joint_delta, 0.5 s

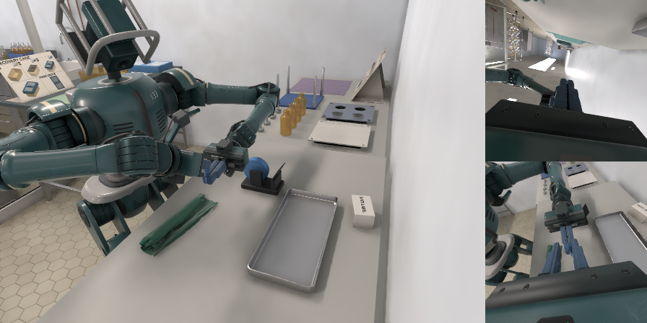R joints 108 46 -101 92 -23 66 -72, 450 -71 1100, -22 83 -51, 97 26 0, 22. L joints 83 45 -93 117 -47 3 129, 444 -44 1045, 26 -96 -12, 97 26 0, 2. Torso joints 353. Base. Camera 933 -485 1440, -57 67 -48, 77 63 -5

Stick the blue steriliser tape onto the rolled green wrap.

R497497500504498493501495 L499500500500500500500502
